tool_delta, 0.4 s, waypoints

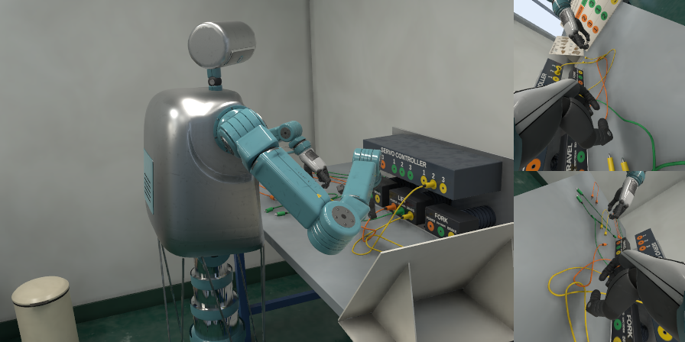R 291 542 1397, 25 97 1, -3 0 100, 13, tips 17 27 107, 17 66 108, 6 44 74. L 182 541 1699, 20 97 16, -60 0 80, 12, tips 17 -28 106, 17 -66 108, 7 -44 74. Base. Camera 653, -2 26 96, 100 7 0

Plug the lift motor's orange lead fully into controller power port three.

R500503500501500500501t500500500i500501500m500500500 L499502501500500500501t500500500i500500500m500500499 B498496493
